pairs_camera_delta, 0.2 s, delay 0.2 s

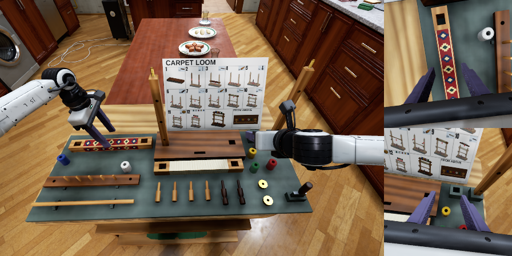R 225 22 603, -2 -6 100, 100 -2 2, 60. L -318 33 682, 17 64 75, 5 75 -65, 64. Base. Head 0 49. Camera 613, 0 -66 -75

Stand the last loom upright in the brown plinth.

R: position x=+88 y=-16 z=+22 rotation rx=+0.2 ry=+0.0 rz=+0.1 | L: position x=+0 y=+0 z=+0 rotation rx=+0.0 ry=+0.0 rz=+0.0
